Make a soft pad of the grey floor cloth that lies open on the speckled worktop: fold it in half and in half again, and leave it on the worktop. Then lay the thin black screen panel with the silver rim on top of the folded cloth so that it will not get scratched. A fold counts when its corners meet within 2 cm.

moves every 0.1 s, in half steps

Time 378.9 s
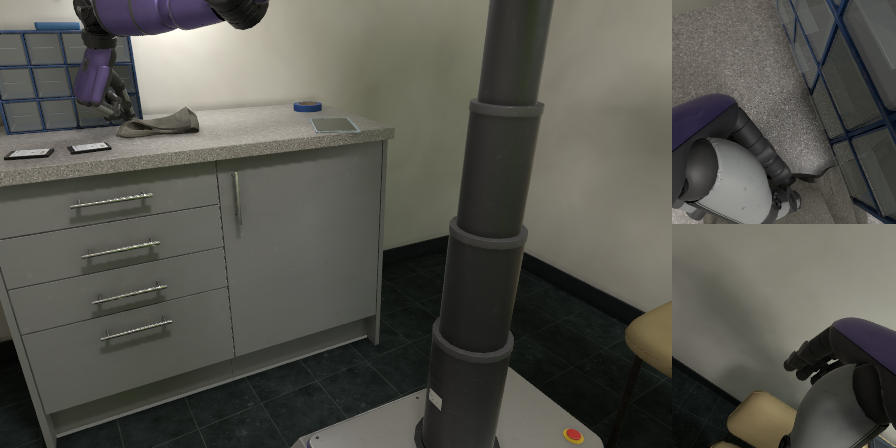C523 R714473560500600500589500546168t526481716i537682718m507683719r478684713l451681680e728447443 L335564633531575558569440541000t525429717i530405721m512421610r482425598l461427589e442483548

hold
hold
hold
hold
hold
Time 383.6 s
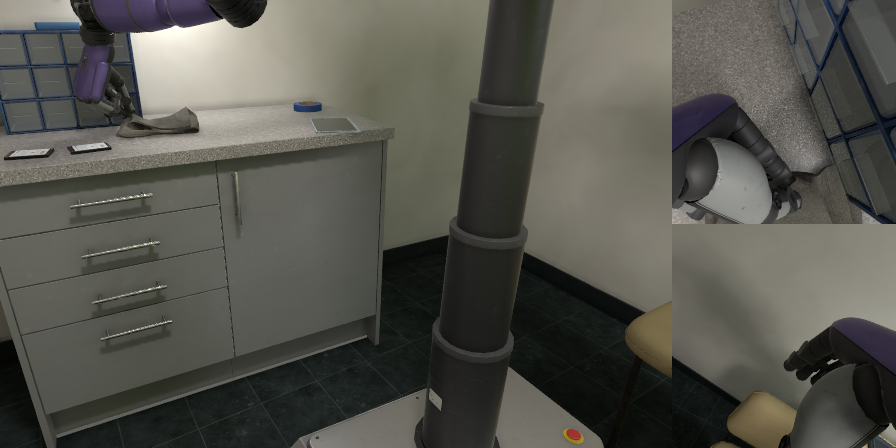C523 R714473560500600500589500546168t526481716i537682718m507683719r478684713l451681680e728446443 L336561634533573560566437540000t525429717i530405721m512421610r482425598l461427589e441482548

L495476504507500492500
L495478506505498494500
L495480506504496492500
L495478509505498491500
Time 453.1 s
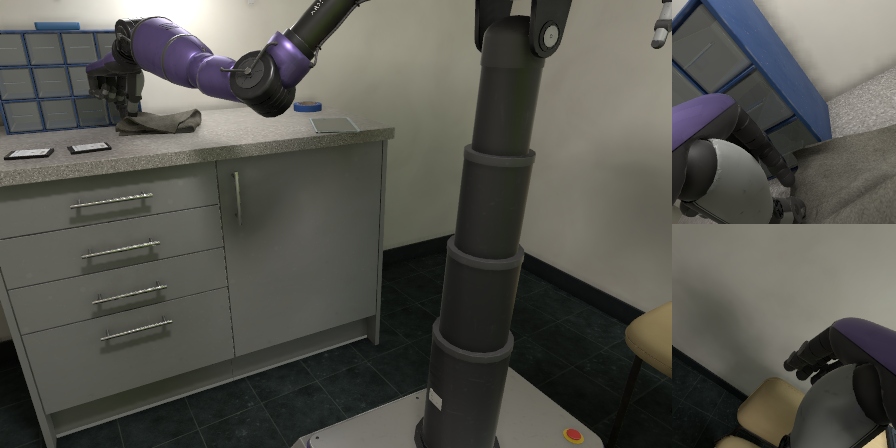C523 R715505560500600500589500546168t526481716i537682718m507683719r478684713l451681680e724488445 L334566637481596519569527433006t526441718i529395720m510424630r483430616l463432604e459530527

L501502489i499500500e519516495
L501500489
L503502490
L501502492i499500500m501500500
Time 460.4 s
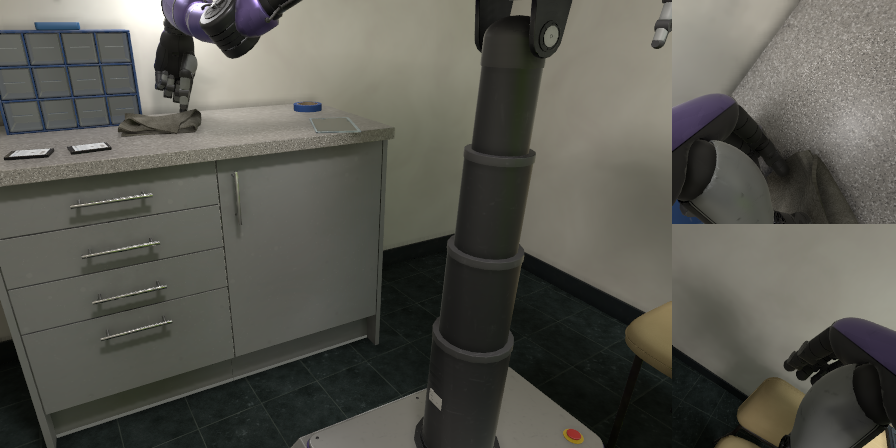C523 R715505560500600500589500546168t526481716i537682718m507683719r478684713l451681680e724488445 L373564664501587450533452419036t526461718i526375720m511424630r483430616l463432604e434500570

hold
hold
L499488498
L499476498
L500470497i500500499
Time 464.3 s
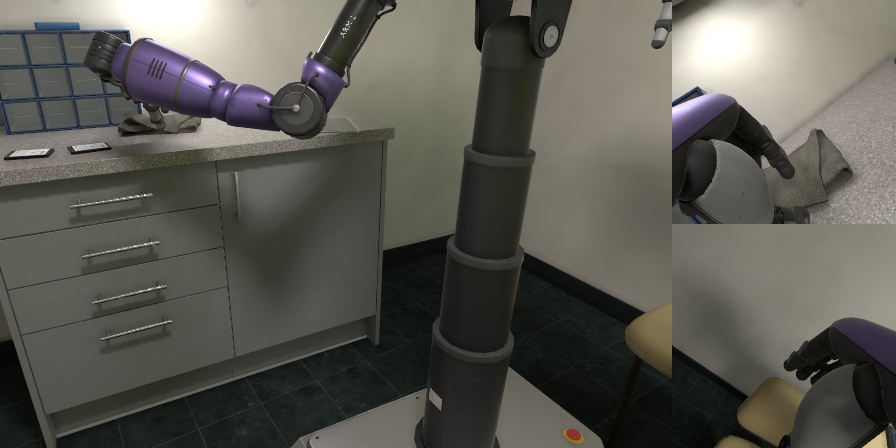C523 R715505560500600500589500546168t526481716i537682718m507683719r478684713l451681680e724488445 L372560609499586550515550415024t526453718i533383720m505424630r483430616l463431604e480544521

L495500506t500518500i502483500m498500500
L493500511497500500500t500524500i501476500m498500500
L491502512t500519500i499481500
L490502510497500500500
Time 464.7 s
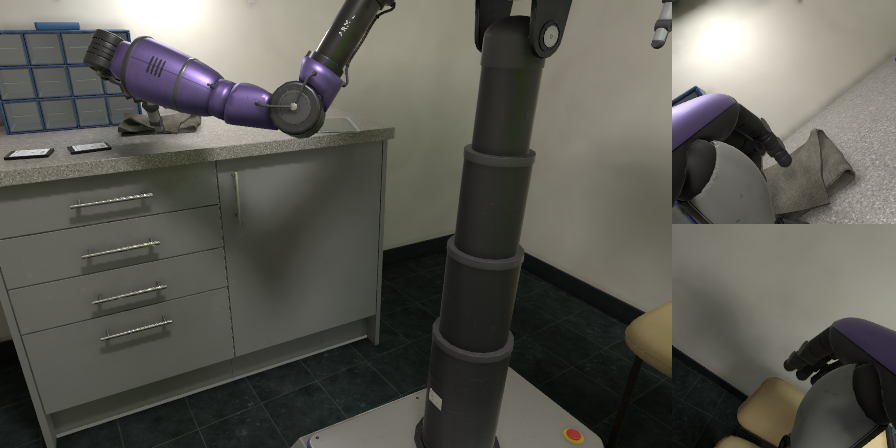C523 R715505560500600500589500546168t526481716i537682718m507683719r478684713l451681680e724488445 L372560611499587549514549414055t526474718i535362720m503424630r483430616l463431604e478544522

L492502509i498496500
L492500509497500500500i497499500
L491502512i497500500
L491502512
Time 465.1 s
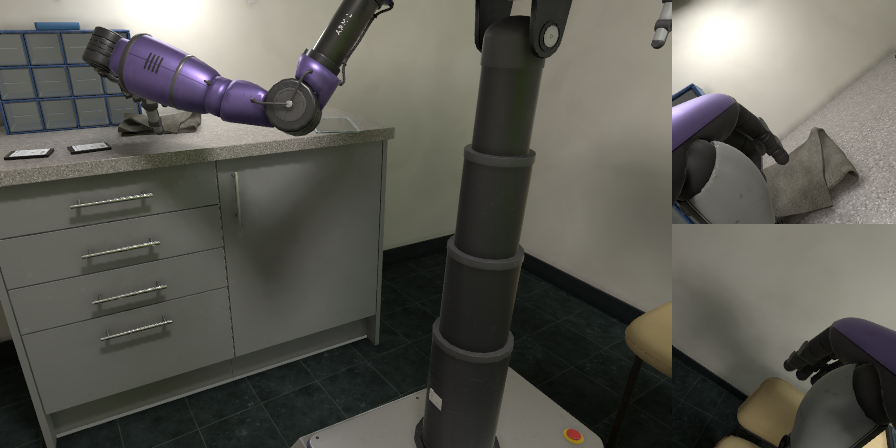C523 R715505560500600500589500546168t526481716i537682718m507683719r478684713l451681680e724488445 L370560614500588548514547413066t526481718i532355720m503424630r483430616l463431604e476543523

L490502510498498501500i498500500
L490500510497498500500
L491498512497500500500i498501500
L491500512i500501500
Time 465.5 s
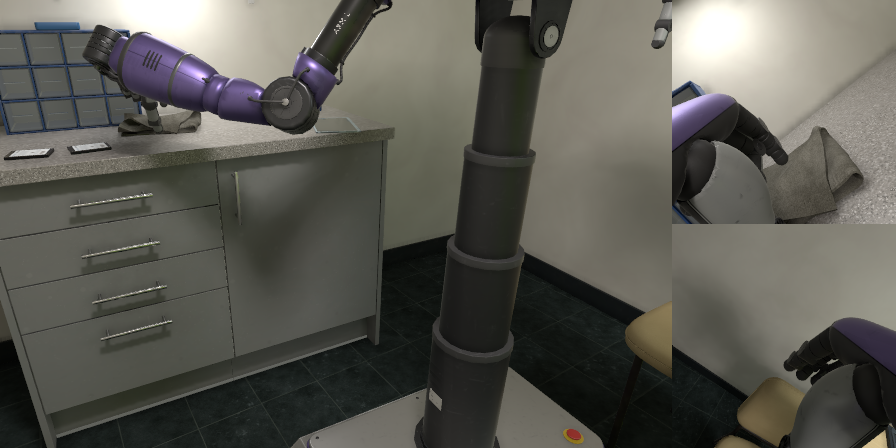C523 R715505560500600500589500546168t526481716i537682718m507683719r478684713l451681680e724488445 L369560616500589546515545412066t526481718i531354720m503424630r483430616l463431604e474542524

L493502511498500501500i500501500
L492502509497500500500i499501500e511510511
L492502509i499501500
L493506511497500500500
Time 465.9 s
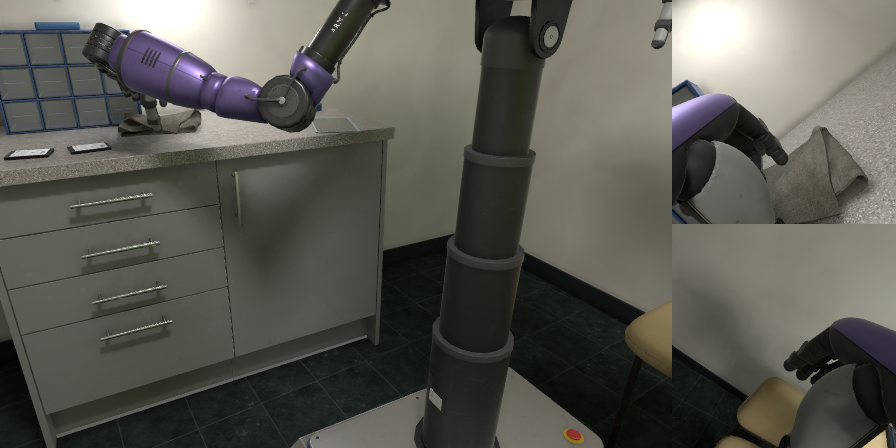C523 R715505560500600500589500546168t526481716i537682718m507683719r478684713l451681680e724488445 L368560619500589545515544411066t526481718i531354720m503424630r483430616l463431604e472541526

L495508509496498501500
L493506508i499501500
L495506506497500500500
L495508506
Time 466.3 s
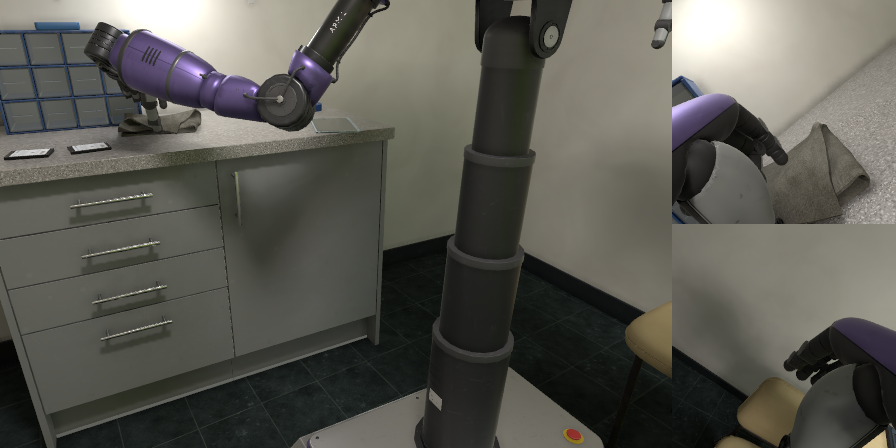C523 R715505560500600500589500546168t526481716i537682718m507683719r478684713l451681680e724488445 L367562621500591542515542410066t526481718i531354720m503424630r483430616l463431604e471541527

L495510506497500500500i498501500
L496510505496500501500
L498506507
L496506508497500500500i498501500
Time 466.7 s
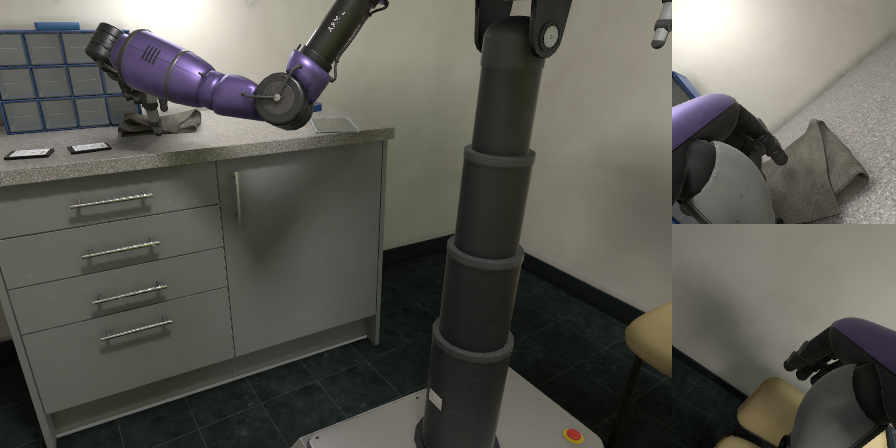C523 R715505560500600500589500546168t526481716i537682718m507683719r478684713l451681680e724488445 L367564623501592540515539409066t526481718i530354720m503424630r483430616l463431604e471540528

L495508506497500500500
L494506505497500500500i498501500
Li498501500
hold
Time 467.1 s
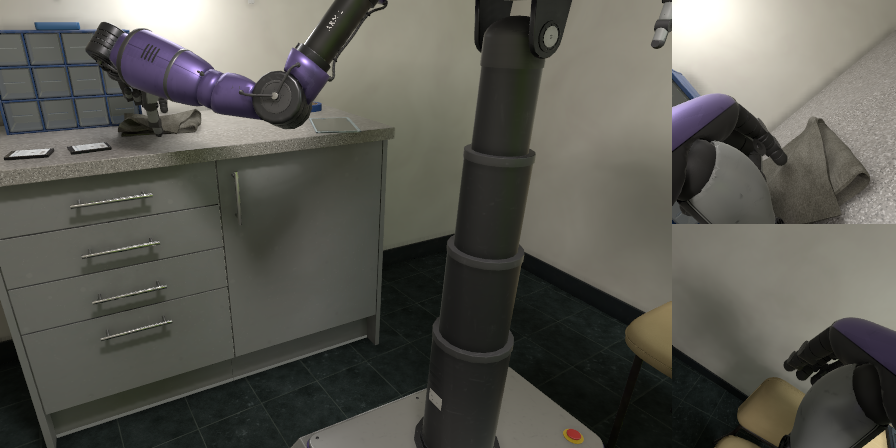C523 R714505560500600500589500546168t526481716i537682718m507683719r478684713l451681680e724488445 L366565624501593538515537408066t526481718i529354720m503424629r483430616l463431604e469539528

hold
L500504503i498502500
L498506507501500502500
L497504510
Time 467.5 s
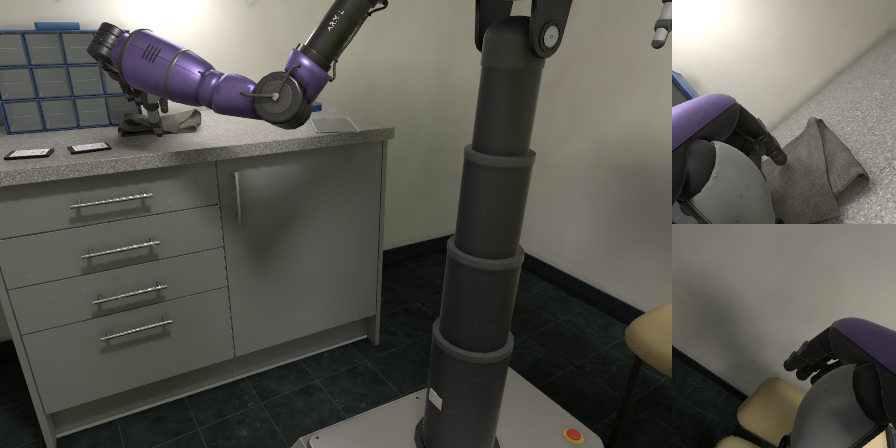C523 R715505560500600500589500546168t526481716i537682718m507683719r478684713l451681680e724488445 L366565624501593538515537409066t526481718i529354720m503424629r483430616l463431604e470540529

L497504510
L496504508
L496504505t500498500i498503500m501500501
L498504501506500501500t500496500m502500500r500500499
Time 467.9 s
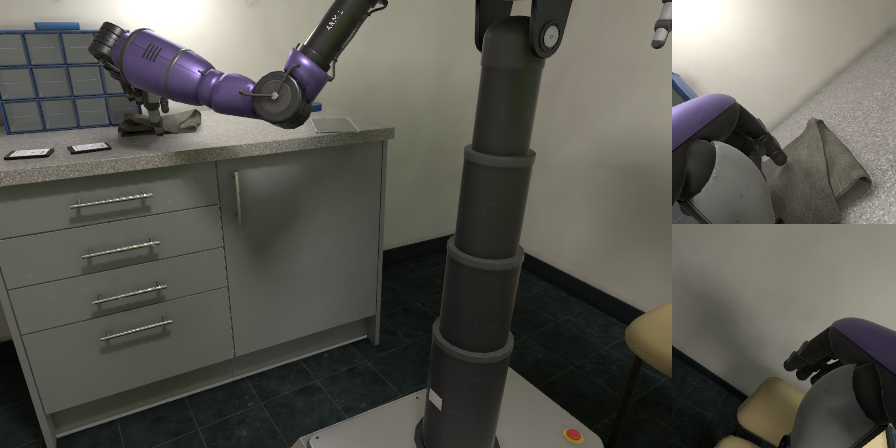C523 R715505560500600500589500546168t526481716i537682718m507683719r478684713l451681680e724488445 L366565626501593537515537408066t526481718i528354720m503424629r483430616l463431604e469540529

L498504497510498503500t500488499i499511499m503500496r500499496l500500497
L498502491511498501500t501478498i501522498m503501494r500500495l501500496
L500502490510500500500t501475497i501526497m503501494r500500495l501499496
L500502490508500501500t501478497i501522497m503500494r500500495l501499496
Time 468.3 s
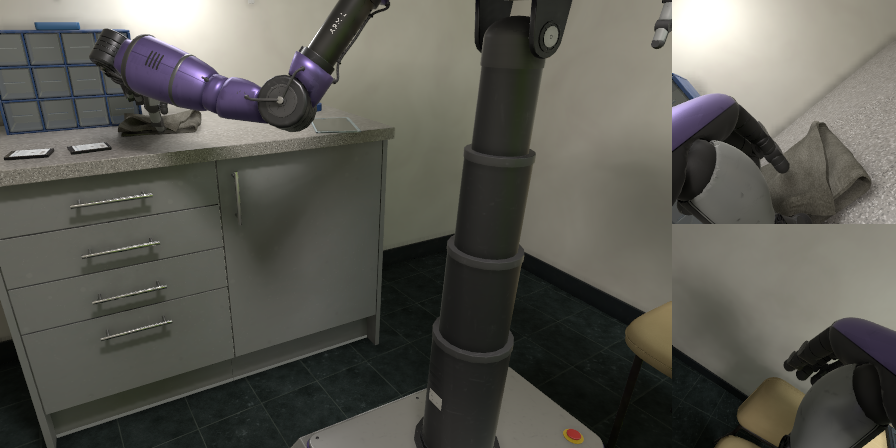C523 R715505560500600500589500546168t526481716i537682718m507683719r478684713l451681680e724488445 L367565625499590544515543411034t527459716i529374718m507426623r483430611l463431600e472542529

L498502491508500501500t499511502i498492502m501499505r500500504l500500503
L498500491508500501500m500498506r500500504l500502505
L498500491508500501500t499514502i498489502m501499508
L497502490508502501500t500503500i499499500r500500502l500500502
